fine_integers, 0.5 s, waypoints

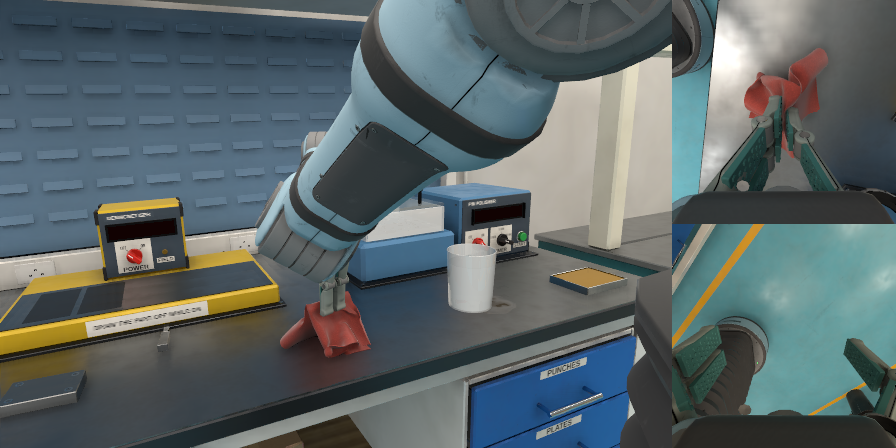R 521 -388 184, 0 0 -100, 0 -100 0, 120. L 415 490 78, 2 4 -100, 44 90 4, 4. Camera -171 233 339, 90 37 -21, 37 -93 -4
52082,-38761,18382,31414,-1,-12,11996,41549,49010,7768,6990,30500,639,351

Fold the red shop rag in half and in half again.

52109,-38759,18366,31416,0,-5,11999,42926,51017,10311,6832,29834,4003,512
